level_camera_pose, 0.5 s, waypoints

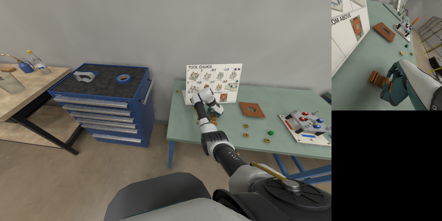R 349 632 510, 0 100 0, 99 0 -16, 9, tips 18 29 106, 18 63 108, 7 43 69, -9 40 61, -21 39 55. Base. Head -12 48. Camera 1502, 0 75 66, 100 0 0
R587658378500600500599500484009t500500500i500500500m500500500r500500500l500500500 B500500500 E500500

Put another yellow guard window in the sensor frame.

R593644380500600500600500492006t500502499i501496499m500500498r499501499l500501498
